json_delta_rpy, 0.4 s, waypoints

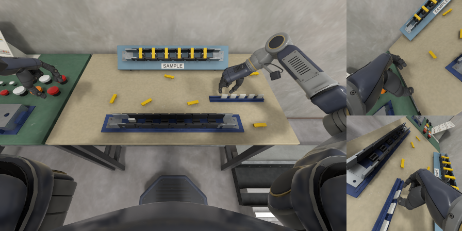R 524 -248 908, 0 0 -100, 0 100 0, 18, tips 15 24 124, 15 70 125, 7 44 74, -10 40 66, -21 39 59. L 433 436 1032, 0 0 -100, -98 17 0, 64, tips 15 -7 125, 24 -86 126, 6 -86 126, -10 -40 66, -21 -40 59. Base. Head 0 58. Camera 102 1 1371, 53 0 -85, 0 -100 0

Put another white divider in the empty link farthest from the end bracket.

{"right": {"position": {"x": -0.7, "y": 0.6, "z": -19.5}, "thumb": {"thumb_x": 0.1, "thumb_y": -0.2, "thumb_z": 0.0}, "index": {"index_x": -0.1, "index_y": -0.3, "index_z": 0.0}, "middle": {"middle_x": -0.1, "middle_y": -0.4, "middle_z": -0.3}, "ring": {"ring_x": 0.0, "ring_y": 0.0, "ring_z": 0.1}, "little": {"little_x": 0.3, "little_y": 0.0, "little_z": 0.1}}, "left": {"position": {"x": 0.1, "y": 0.4, "z": -0.2}, "rotation": {"roll": -0.2, "pitch": -0.1, "yaw": 0.1}, "thumb": {"thumb_x": 0.0, "thumb_y": -0.3, "thumb_z": 0.0}, "index": {"index_x": 0.0, "index_y": -0.2, "index_z": 0.0}, "middle": {"middle_x": 0.0, "middle_y": -0.2, "middle_z": 0.0}, "ring": {"ring_x": 0.0, "ring_y": 0.0, "ring_z": 0.1}, "little": {"little_x": 0.2, "little_y": 0.0, "little_z": 0.1}}, "base": {"forward": 0.1, "left": -0.4, "turn_left": 0.0}, "head": {"pan": -0.2, "tilt": -0.2}}
